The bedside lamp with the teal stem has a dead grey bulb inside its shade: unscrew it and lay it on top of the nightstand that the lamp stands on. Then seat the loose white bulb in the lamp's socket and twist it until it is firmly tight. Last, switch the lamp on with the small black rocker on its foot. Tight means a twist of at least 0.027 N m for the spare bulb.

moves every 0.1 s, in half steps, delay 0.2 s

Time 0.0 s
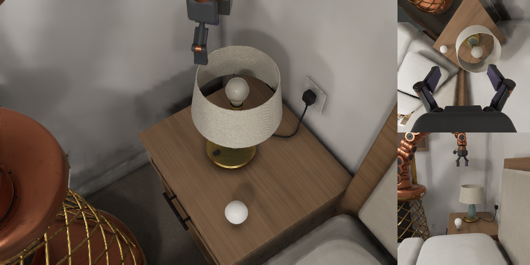C558 R495656401500600500523500597096e444576377

hold
R503502503500508500500
R508504506500524500500
R515508511500546500500
R523514517500570500500
R527518524500588500500
R529520526500598500500
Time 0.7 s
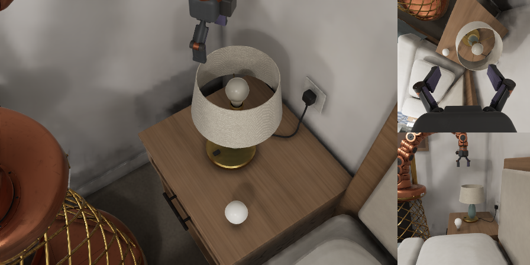C558 R498658403500600500546500589096e446577379

R530526528500602498500
R531532527501602498500
R531534527501602498500
R531542527502602500500
R530556528502602500500
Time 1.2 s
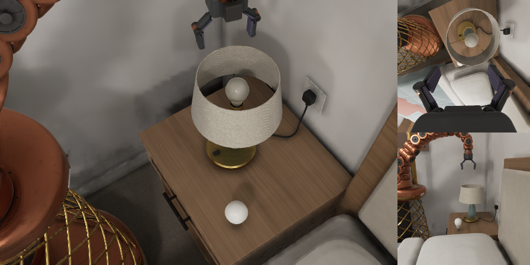C558 R506664410500600499598500518096e455585384

R531568527501602498500
R527586524500588498500
R519602518500568498500
R511592510501542498500
R505566505501518498500
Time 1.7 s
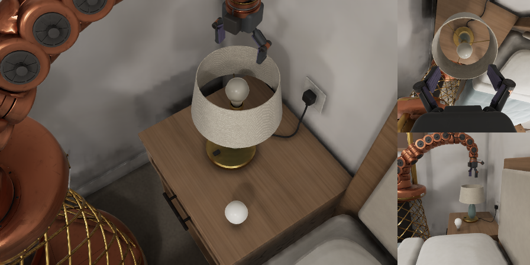C558 R514682417499600499577500436096e465599389

R500532502
R500512500
hold
hold
hold
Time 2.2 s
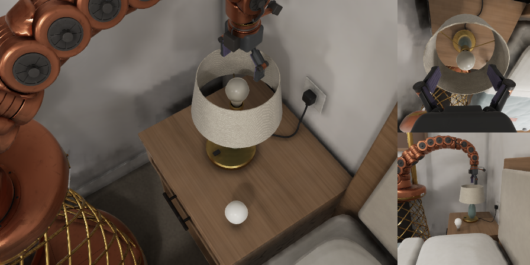C558 R515695418500600499567500426096e468608391

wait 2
R500512498
R499526494500500500491
R496546491
R493558489502500500485
R493566489
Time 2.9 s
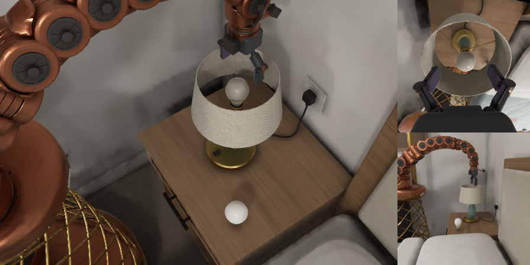C558 R514698417500600499568500426095e468609391

R492566485500498498495
R493552487
R494530493
R497512497
hold
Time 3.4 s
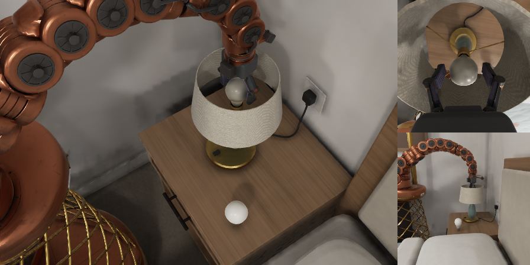C558 R513714414500600500568500427077e470616392

hold
R500502500500500500477
hold
hold
hold
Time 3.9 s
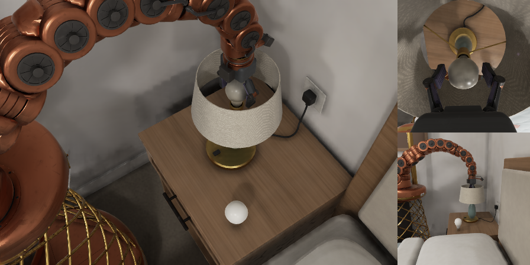C558 R512715414501600500568500427076e470617392

hold
hold
hold
hold
R500500498500454502500
R500500498500408500500
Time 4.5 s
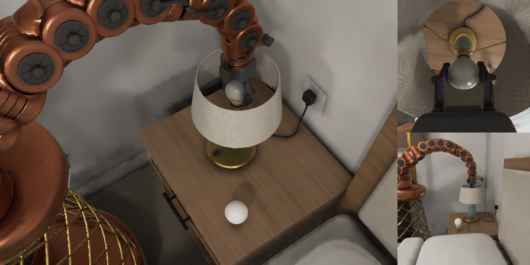C558 R512715414501600500568500427057e470617392

R500500498500390500500
R500500498500388500500
R500500498500388500500
R500500498500388500500
R500500498500388500500
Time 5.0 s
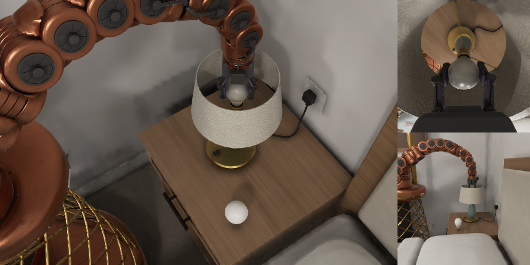C558 R512715414500600500600500502057e470616392

R500502498500388500500
R500502498500388500500
R500502498500388500500
R500502498500390500500
R500502498500390500500
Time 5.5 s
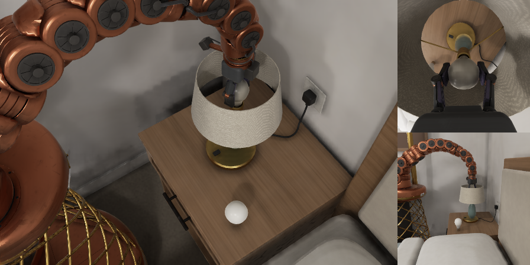C558 R512715414500600501549499587057e470616392

R500502498500388500500
R500502500500388500500
R500502500500388500500
R500502498500388500500
R501502498500390500500
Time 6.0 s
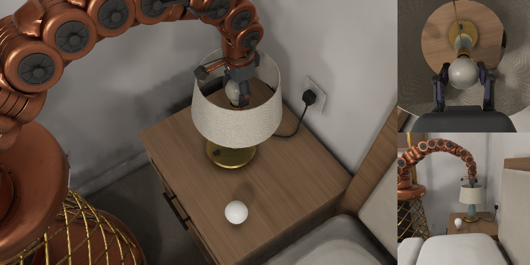C558 R512715414500600500450500587057e470616392

R501502498500390500500
R501502498500388500500
R502502500500388500500
R502502500500388500500
R502502500500388500500
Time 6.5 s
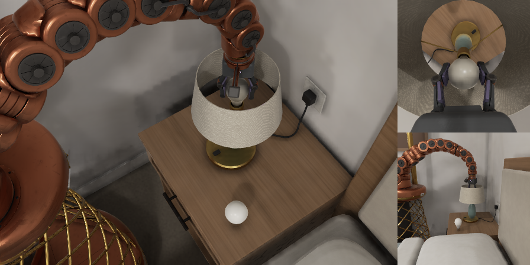C558 R512715414499600500400499502057e470616392

R502502500500388500500
R502502500500388500500
R502502500502388500500
R500502500502390500500
R502502500500390500500
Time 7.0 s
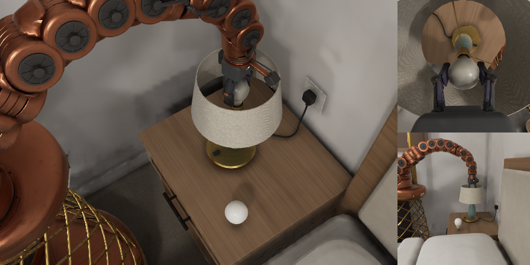C558 R512715414499600500456499410057e470616392

R502502500500396500514
R502502500500434500511
R500500500500474500500
hold
R500500500502508500500
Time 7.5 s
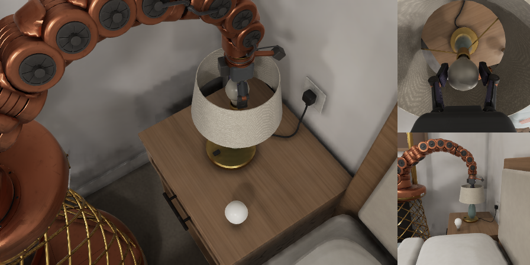C558 R513715414500600499525499403068e470616392

R500500500502548500500
R500500500500590500500
R500500500498610500500
R500500498500604500500
R500498498500566500500
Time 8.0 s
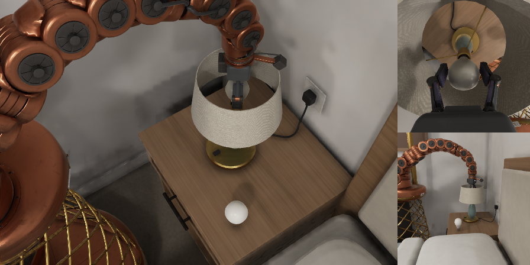C558 R513715414500600500471500404068e470616392

R500498500500526500500
R500500500
R500500500500498500485
R500500500500498500500
hold
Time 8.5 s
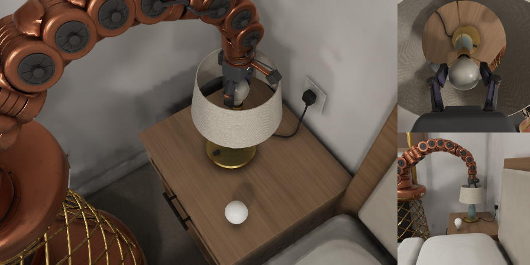C558 R513715414500600500444500417069e470616392

hold
hold
hold
hold
hold
R500500500500492500500
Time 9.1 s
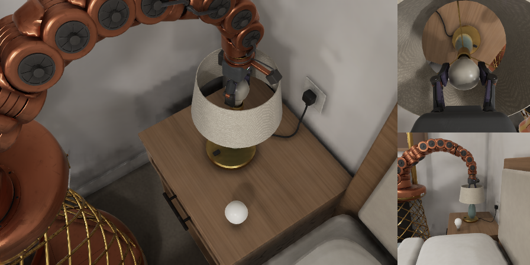C558 R513715414500600500445500417058e470616392

R500500500500454500500
R500500500500412500500
R500500500500392500500
R500500498500396500500
R500498498500434500500
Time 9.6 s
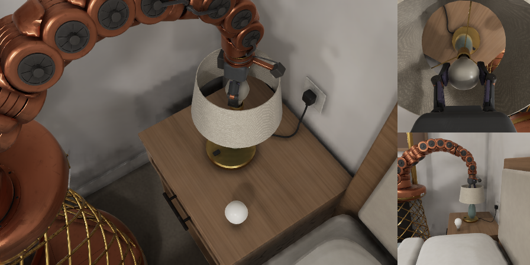C558 R513715414500600500485500401057e470616392

R500496498500474500500
hold
R500498500
R500498500
hold
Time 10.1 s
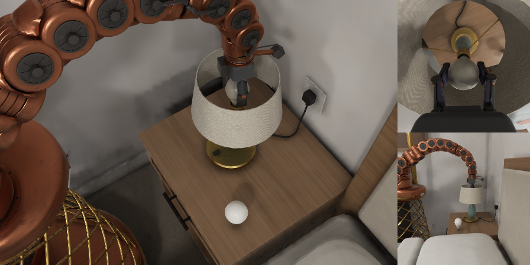C558 R513714414500600500526500403057e470616391

hold
hold
R500488498
R500474498
R500460498
R500448498
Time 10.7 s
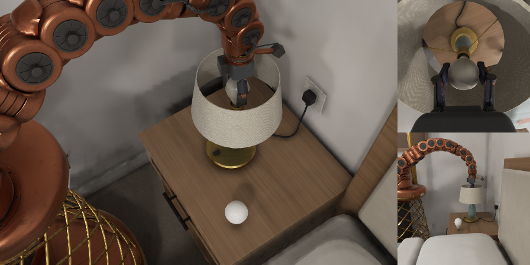C558 R512712414500600500525500403057e470615391

R500422500
R500398502
R505382495500504500500
R512380481500508502500
R525398453500518502500
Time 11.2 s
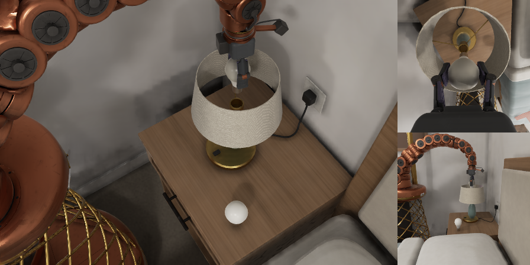C558 R512692414501600500525500403057e465604389

R541424424499528502500
R547456400499536502500
R551484390500542500500
R552506386500544500500
R553524390498542500500
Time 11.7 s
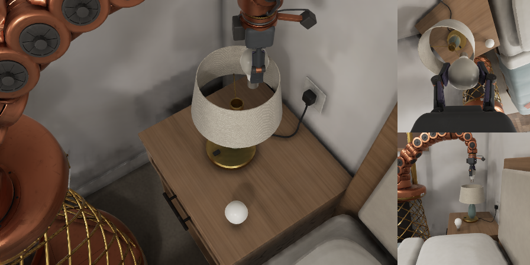C558 R521672396500600500502500400057e467593377

R549552406500536500500
R538582429500528498500
R522606457498518499500
R512616481500510498500
R505620495
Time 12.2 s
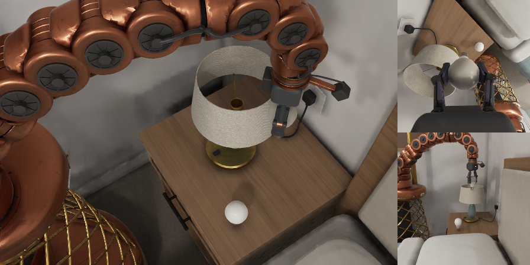C558 R533685372499600500470500405057e478600361

R500624500500500498500
R500626502
R496628501
R496628501
R497630503
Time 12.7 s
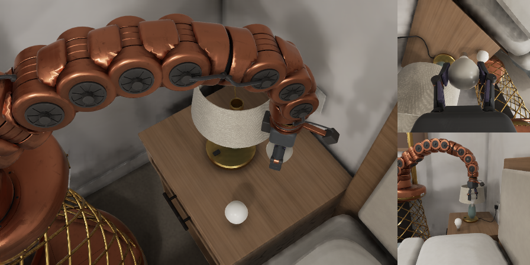C558 R534718370499600500467499405057e486619360

R497628505
R497626505
R497612503e513584511
R496592501
R494570501
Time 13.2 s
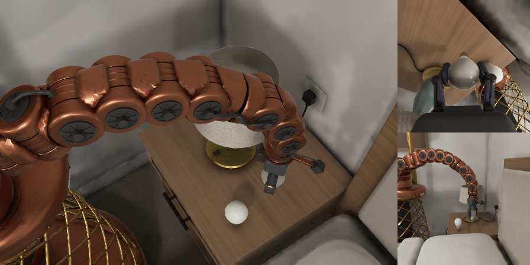C558 R534751371498600500467499405057e492643362

R496546499
R498522500
hold
hold
hold
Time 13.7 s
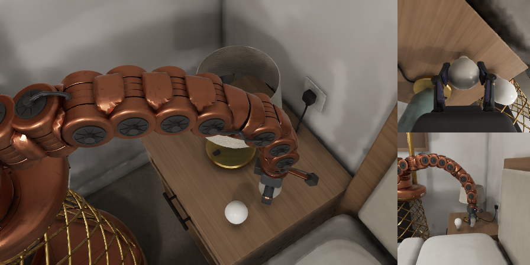C558 R533764370499600500468500405057e494656363

R498500500
R500502500
R500504500
R500508498
R500506498
R500506498
R500500500
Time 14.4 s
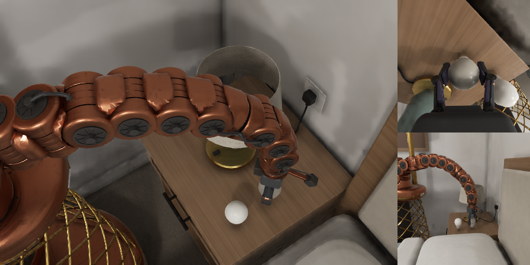C558 R533766370500600500468500405057e495657363

hold
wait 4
R500500500500500500522
hold
hold
hold
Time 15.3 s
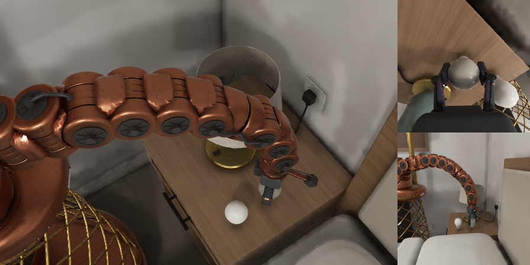C558 R533766370500600500468500405059e495657363

hold
hold
R500496500
R500482500
R498460499
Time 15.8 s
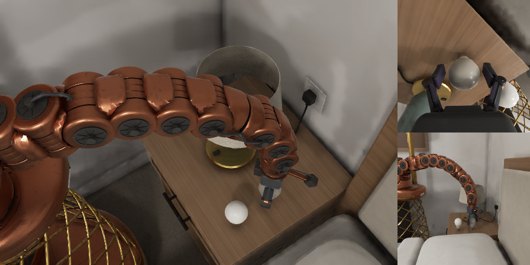C558 R533765370500600500468500405079e495657363

R493428496
R485408491500498500507
R464416470500496500500
R433446447500494502513
R418474434499492504500
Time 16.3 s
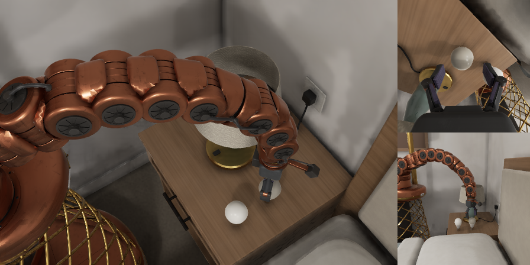C558 R531749369501600500469500405083e492644362

R418490436499490502505
R434500448499492504500
R454500466
R475502483499498502500
hold
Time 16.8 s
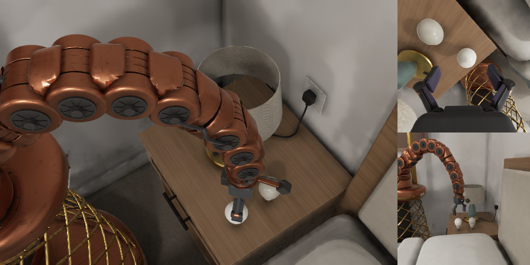C558 R512744354501600500475500403095e482629351

hold
hold
hold
hold
hold
R502512500
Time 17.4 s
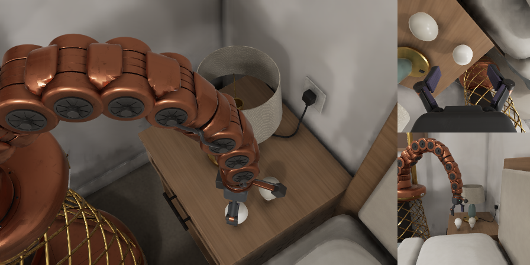C558 R510744353500600500475500403095e481628350

R502526500500500500491
R500548500
R500564500500500500485
R500570500
R499566502500500500494
R497554503
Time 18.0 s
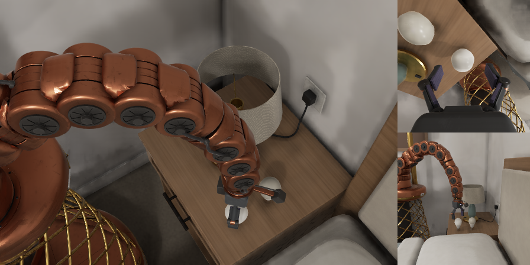C558 R510754353500600500475500403083e485636350

R497534503
R498514500
hold
hold
R498502500500500500475
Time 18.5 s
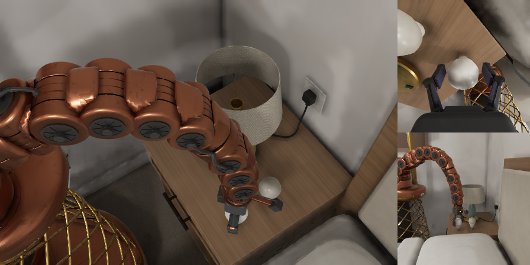C558 R510766354499600499475499403078e487647351

hold
hold
hold
hold
hold
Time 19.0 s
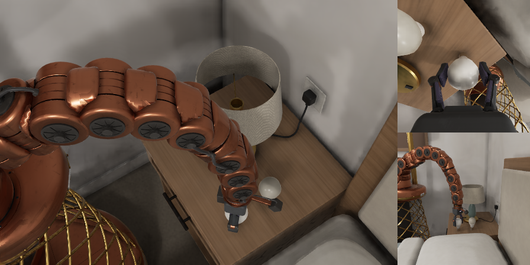C558 R510766354500600500475499403061e487647351

hold
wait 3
R500484500
R499464502
R499430502
R501400504
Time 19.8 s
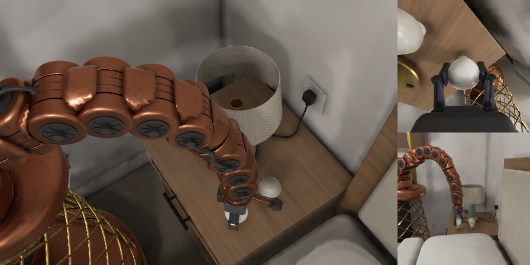C558 R510764354500600500475500403057e487646351

R502380501
R503376497
R503374497
R506372500
R500372500
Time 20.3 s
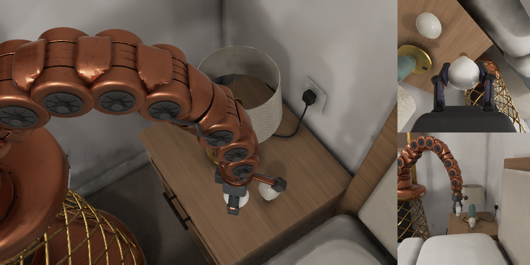C558 R510736354501600500475500403057e479624350

R500370500500500502500
R502370501
R503370503
R503374512500498502500
R504376526500494502500
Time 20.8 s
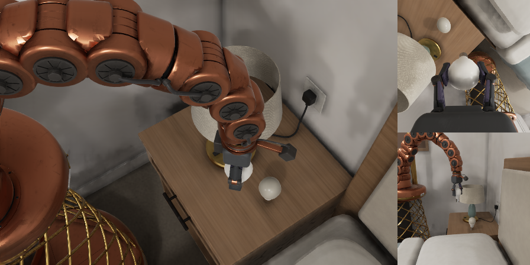C558 R510701354501600500476500403057e467599347

R505394554499486502500
R506418581499480502500
R506446606500474500500
R505472618500470502500
R505490627502468500500
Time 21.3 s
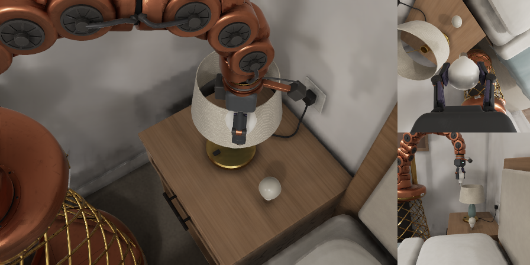C558 R511674368500600499487499401057e459584354

R501502628502468500500
R503508627502468500500
R504526625502470500500
R505560602502476500500
R502590574502482500500
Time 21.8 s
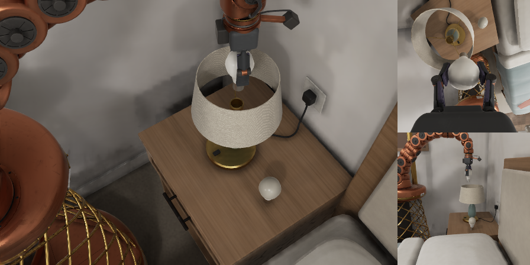C558 R512673401499600499516499401057e461588376

R503610538502490500500
R502612516
R500596502
R500574500
R501550498501500498500
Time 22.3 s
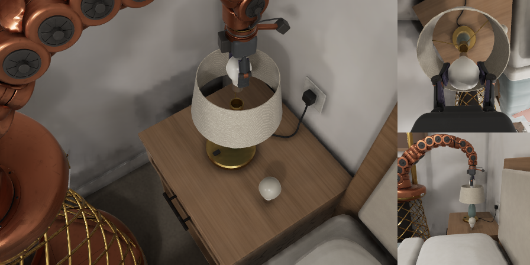C558 R513698414499600499527499404057e467604390

R501534498
R500518498
hold
hold
R500500498
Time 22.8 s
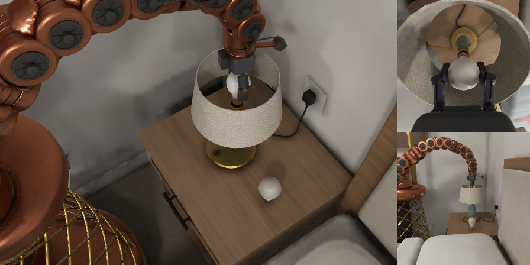C558 R513708414500600500527500404057e470611391

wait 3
R500500500
R500502500
hold
R500502500
R500502500
R500504500
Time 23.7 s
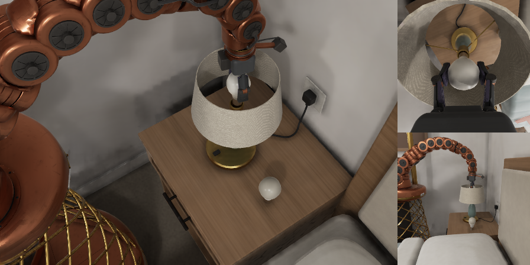C558 R513709414500600500527500404057e470612391

R498504500
R498506500
R500508500
R500510500
R500508498
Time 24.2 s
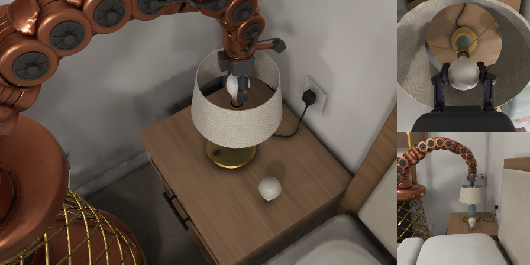C558 R513710414500600500527500404057e470612391

R500508498
R500510498
R500510500
R498510500
R500510500
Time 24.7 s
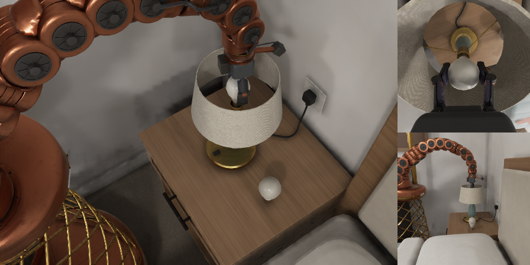C558 R513713414500600500527500404057e470614391

R500508500
R500508498
R500506498
R502500500
hold
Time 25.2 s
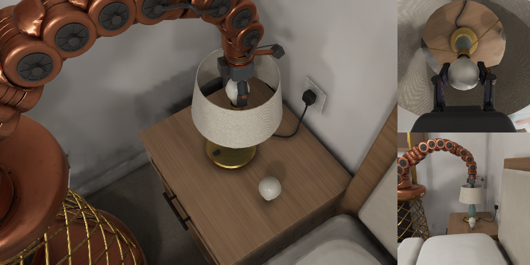C558 R512715414500600500527500404057e471615392

hold
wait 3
R501500498500546500500
R501500498500592500500
R501500498500610500500
R501500498500612500500
